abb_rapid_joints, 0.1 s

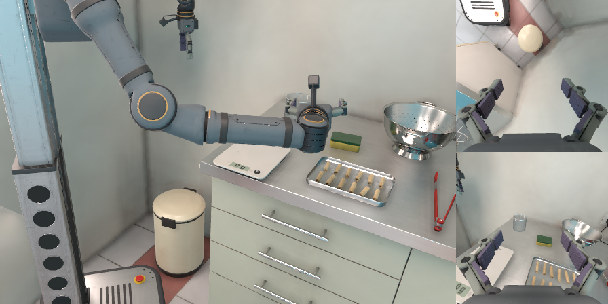R joints 21 30 63 115 -74 81, 616 -256 1150, 49 87 -7, 87 -48 13, 106. L joints -15 80 105 76 -77 17, 403 459 1075, 1 1 -100, -4 100 1, 106. Torso joints 915. Camera 123 -1144 1543, 25 84 -49, 96 -26 5
T_ROB_R: MoveAbsJ [21.3,30.2,62.7,114.6,-73.5,80.9], vmax, fine, tool0;
T_ROB_R: g_MoveTo 105.9;
T_ROB_L: MoveAbsJ [-15.2,79.9,104.8,75.7,-77.0,17.0], vmax, fine, tool0;
T_ROB_L: g_MoveTo 106.0;
Set_torso [915.5];

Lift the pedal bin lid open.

T_ROB_R: MoveAbsJ [16.1,35.5,66.0,120.9,-73.9,79.7], vmax, fine, tool0;
T_ROB_L: MoveAbsJ [-14.0,69.8,100.2,65.1,-75.2,21.4], vmax, fine, tool0;
T_ROB_L: g_MoveTo 102.0;
